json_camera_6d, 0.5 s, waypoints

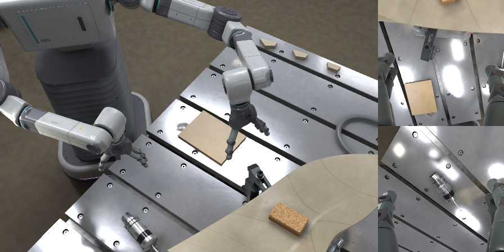R -222 130 1453, 4 59 80, 99 -14 5, 126, tips 0 -75 146, 12 74 147, -12 74 147. L 183 52 1354, 21 73 64, -79 52 -33, 126, tips 0 75 145, 12 -74 147, -12 -74 147. Camera 1540, -5 -60 -80
{"right": {"position": [-0.222, 0.130, 1.453], "rotation": [-0.145, -0.791, 0.594, 0.988, -0.142, 0.053], "gripper": 0.126, "thumb": [0.000, -0.075, 0.146], "index": [0.012, 0.074, 0.147], "middle": [-0.012, 0.074, 0.147]}, "left": {"position": [0.183, 0.052, 1.354], "rotation": [0.577, 0.437, -0.690, -0.789, 0.519, -0.330], "gripper": 0.126, "thumb": [0.000, 0.075, 0.145], "index": [0.012, -0.074, 0.147], "middle": [-0.012, -0.074, 0.147]}}

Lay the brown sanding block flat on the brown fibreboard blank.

{"right": {"position": [-0.219, 0.159, 1.490], "rotation": [-0.145, -0.792, 0.593, 0.989, -0.141, 0.054], "gripper": 0.126, "thumb": [0.000, -0.075, 0.146], "index": [0.012, 0.074, 0.147], "middle": [-0.012, 0.074, 0.147]}, "left": {"position": [0.185, 0.081, 1.391], "rotation": [0.579, 0.445, -0.684, -0.788, 0.520, -0.329], "gripper": 0.126, "thumb": [0.000, 0.075, 0.145], "index": [0.012, -0.074, 0.147], "middle": [-0.012, -0.074, 0.147]}}
